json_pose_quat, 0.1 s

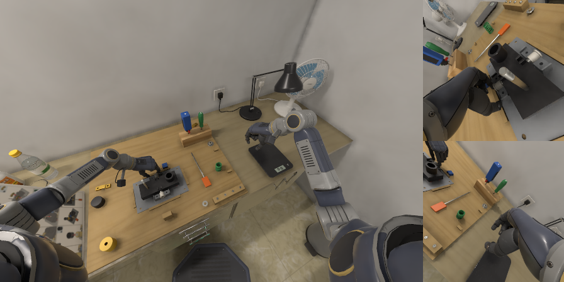R 524 -200 234, -1 1 -100, 76 65 0, 19, tips 15 23 125, 15 71 126, 6 43 74, -10 40 66, -21 39 59. L 496 290 45, 8 2 -100, -35 94 -1, 20, tips 15 -23 125, 15 -71 125, 6 -44 74, -9 -40 66, -22 -39 59. Base. Head -2 50. Camera 111 -2 759, 64 -2 -77, -3 -100 0
{"right": {"position": [0.524, -0.200, 0.234], "rotation": [0.008, -0.421, -0.907, -0.002], "gripper": 0.019, "thumb": [0.015, 0.023, 0.125], "index": [0.015, 0.071, 0.126], "middle": [0.006, 0.043, 0.074], "ring": [-0.010, 0.040, 0.066], "little": [-0.021, 0.039, 0.059]}, "left": {"position": [0.496, 0.290, 0.045], "rotation": [0.040, -0.178, 0.983, 0.004], "gripper": 0.020, "thumb": [0.015, -0.023, 0.125], "index": [0.015, -0.071, 0.125], "middle": [0.006, -0.044, 0.074], "ring": [-0.009, -0.040, 0.066], "little": [-0.022, -0.039, 0.059]}, "base": [0.000, 0.000, 0.000], "head": [-0.033, 0.871]}

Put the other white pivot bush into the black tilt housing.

{"left": {"position": [0.499, 0.293, 0.054], "rotation": [0.040, -0.182, 0.982, 0.008], "gripper": 0.019, "index": [0.014, -0.071, 0.126], "ring": [-0.010, -0.040, 0.065], "little": [-0.021, -0.039, 0.059]}, "head": [-0.032, 0.871]}
